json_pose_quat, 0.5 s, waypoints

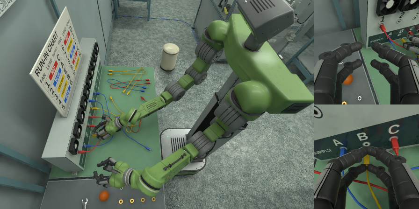R 698 114 71, 83 13 -55, -1 -97 -26, 0, tips 18 -3 146, 18 6 147, -18 8 146, -18 -8 146. L 619 349 217, 78 -28 -56, -34 -94 0, 15, tips 18 16 146, 18 -16 147, -18 -16 147, -18 16 146. Base. Camera 473 497 941, -13 -55 -82, -99 7 11
{"right": {"position": [0.698, 0.114, 0.071], "rotation": [0.111, -0.877, 0.066, -0.462], "gripper": 0.000, "thumb": [0.018, -0.003, 0.146], "index": [0.018, 0.006, 0.147], "middle": [-0.018, 0.008, 0.146], "ring": [-0.018, -0.008, 0.146]}, "left": {"position": [0.619, 0.349, 0.217], "rotation": [0.082, 0.871, -0.150, 0.461], "gripper": 0.015, "thumb": [0.018, 0.016, 0.146], "index": [0.018, -0.016, 0.147], "middle": [-0.018, -0.016, 0.147], "ring": [-0.018, 0.016, 0.146]}, "base": [0.000, 0.000, 0.000]}

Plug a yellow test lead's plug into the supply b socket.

{"right": {"position": [0.718, 0.113, 0.070], "rotation": [0.111, -0.869, 0.064, -0.477], "thumb": [0.018, 0.030, 0.122], "index": [0.018, -0.040, 0.107], "middle": [-0.018, -0.035, 0.111], "ring": [-0.018, 0.035, 0.111]}, "left": {"thumb": [0.018, 0.016, 0.147]}}
